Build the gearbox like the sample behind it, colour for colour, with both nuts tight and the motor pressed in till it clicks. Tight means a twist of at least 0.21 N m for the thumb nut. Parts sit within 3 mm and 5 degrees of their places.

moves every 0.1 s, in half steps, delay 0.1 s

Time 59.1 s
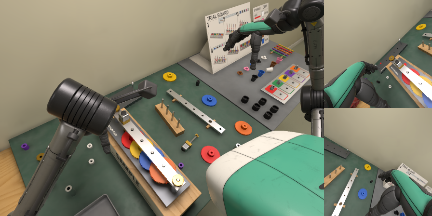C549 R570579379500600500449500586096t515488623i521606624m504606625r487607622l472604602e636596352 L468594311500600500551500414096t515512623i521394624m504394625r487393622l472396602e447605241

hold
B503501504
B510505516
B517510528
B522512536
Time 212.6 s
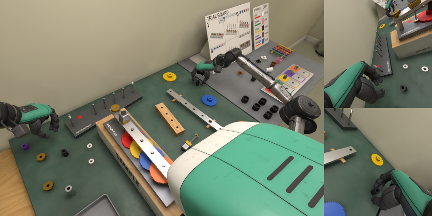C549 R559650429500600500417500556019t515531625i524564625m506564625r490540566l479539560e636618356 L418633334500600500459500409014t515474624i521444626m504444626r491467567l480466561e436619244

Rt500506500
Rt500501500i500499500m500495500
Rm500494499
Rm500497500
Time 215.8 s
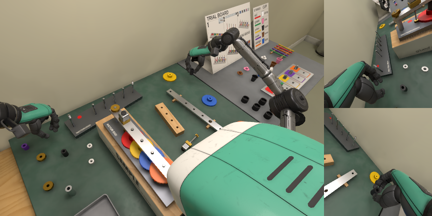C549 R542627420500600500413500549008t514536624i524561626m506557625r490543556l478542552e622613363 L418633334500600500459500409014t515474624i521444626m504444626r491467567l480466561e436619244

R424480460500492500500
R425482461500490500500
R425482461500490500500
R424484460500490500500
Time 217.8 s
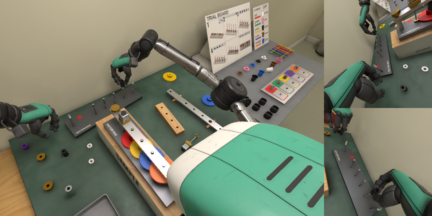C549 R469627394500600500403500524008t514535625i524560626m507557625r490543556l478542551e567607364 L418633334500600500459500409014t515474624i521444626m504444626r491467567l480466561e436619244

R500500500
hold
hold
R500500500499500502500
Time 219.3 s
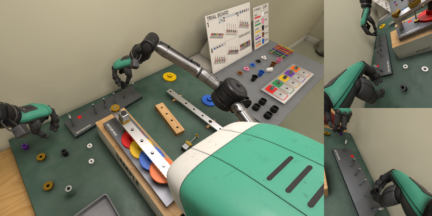C549 R469629394499600498403499524008t514535625i524560626m507557625r490543556l478542551e568609364 L418633334500600500459500409014t515474624i521444626m504444626r491467567l480466561e436619244

R498506499
R500506497
R501506498
hold
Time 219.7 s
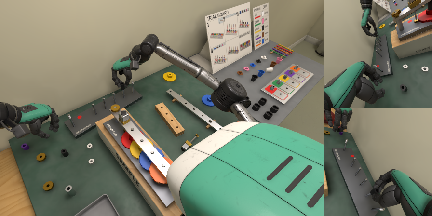C549 R469631394499600498403499524008t514535625i524560626m507557625r490543556l478542551e568610364 L418633334500600500459500409014t515474624i521444626m504444626r491467567l480466561e436619244

hold
R500500500
hold
R501500498
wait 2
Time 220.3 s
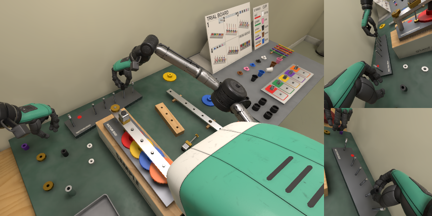C549 R469631394499600498403499524008t514535625i524560626m507557625r490543556l478542551e568610364 L418633334500600500459500409014t515474624i521444626m504444626r491467567l480466561e436619244

R500502500
R500504500
R502508501e506498502
R503514500
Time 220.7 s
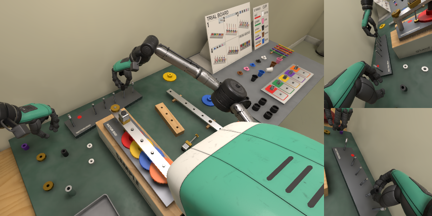C549 R469632394499600498403499524008t514535625i524560626m507557625r490543556l478542551e569610365 L418633334500600500459500409014t515474624i521444626m504444626r491467567l480466561e436619244

R502518501
R502522501
R500526500
R500528500
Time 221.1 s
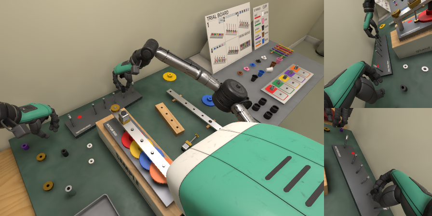C549 R469637394499600498403499524008t514535625i524560626m507557625r490543556l478542551e570613365 L418633334500600500459500409014t515474624i521444626m504444626r491467567l480466561e436619244

R501526498
R501526498
R501520498
R500516500
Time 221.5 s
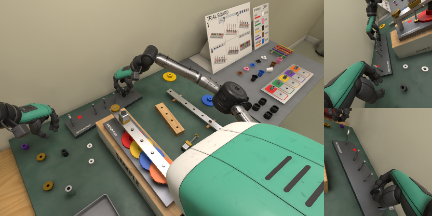C549 R469642394499600498403499524008t514535625i524560626m507557625r490543556l478542551e571615366 L418633334500600500459500409014t515474624i521444626m504444626r491467567l480466561e436619244

R500510500
R500506500
hold
hold
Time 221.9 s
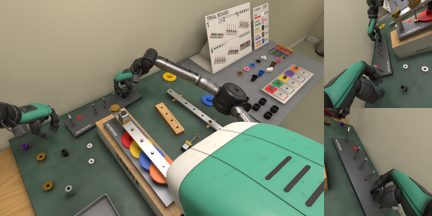C549 R469645394499600498403499524008t514535625i524560626m507557625r490543556l478542551e571616366 L418633334500600500459500409014t515474624i521444626m504444626r491467567l480466561e436619244

hold
R501500498t502505499i499496499
Rt499500500i500499500
R500500500t500499500i500501500m500501500
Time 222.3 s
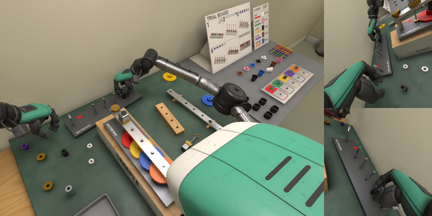C549 R469645394499600498403499524009t514535625i524561626m507557625r490543556l478542551e571616366 L418633334500600500459500409014t515474624i521444626m504444626r491467567l480466561e436619244

Rt500498500i500502500m500502500
Rt500498500i500502500m500503500
Rt500497500i500503500m500504500
Rt500492499i500507499m500509500r500498503l501499503
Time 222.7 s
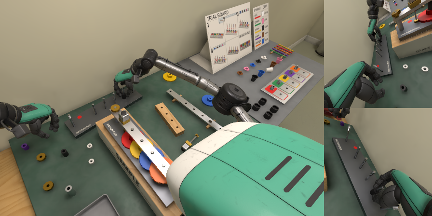C549 R469645394499600498403499524014t514533625i524563626m507559625r490543556l478542551e571616366 L418633334500600500459500409014t515474624i521444626m504444626r491467567l480466561e436619244

Rt501490499i500509499m500511500r500499503
Ri500506499r500498506l501498506
hold
Rl500500503
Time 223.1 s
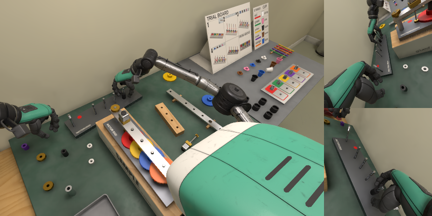C549 R469645394499600498403499524032t515523624i524571625m507570625r490541561l479540555e571616366 L418633334500600500459500409014t515474624i521444626m504444626r491467567l480466561e436619244

Rr500500502l500500502
Rr500500502l500500502
hold
Rr500500502
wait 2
R501494498t500495500i500505500m500506500r500499501 L503496500499498502500
R501486498 L506494499500496500500
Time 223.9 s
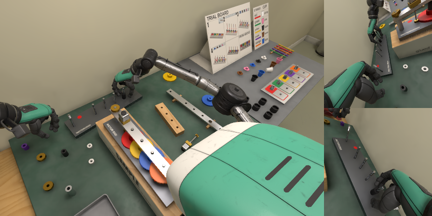C549 R469645394499600498403499524034t515522624i524571625m507570625r490541565l478539559e571616366 L418633334500600500459500409014t515474624i521444626m504444626r491467567l480466561e436619244

R501472498 L513490500500492500500
R500458497 L517486501500490500500
R501444498l500500501 L520482501500488500500
R506438499500498500500e492466494 L523482498500484500500
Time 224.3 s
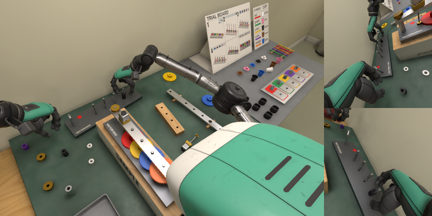C549 R469640394499600498403499524044t515518624i524576625m507576625r490540566l478539559e570614366 L420631334500600500464500407014t515474624i521444626m504444626r491467567l480466561e435618243

R518438497500494500500 L524482499500484500500
R533444491500488500500 L524482499500484500500
R551460485500480500500 L526486501500484500500
R567474483500476500500 L524486502500484500500
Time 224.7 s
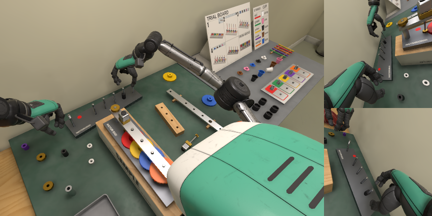C549 R473627393499600498402499520044t515517624i524576625m507576625r490540566l478539560e571608365 L425627334500600500475500403014t515474624i521444626m504444626r491467567l480466561e435617240

R578482479500472500500 L526490501500484500500
R583486475501468498500 L525492498500484500500
R584486474501468498500e566506508 L524496496500484500500
R584486474501468498500 L524498496500484500500
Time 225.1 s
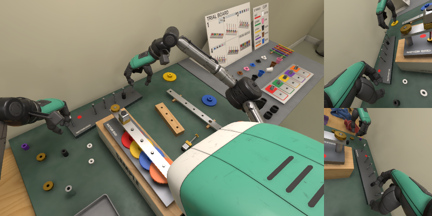C549 R489622388499600499400499499044t515517624i524576625m507576625r490540566l478539560e585610368 L430625334500600500487500401014t515474624i521444626m504444626r491467567l480466561e434617238

R581486474498468499500 L525502498500484500500
R577490473498468499500 L528504497500486500500
R574492473500468497500 L527504496500486500500
R568494471500468497500 L527506496501484498500
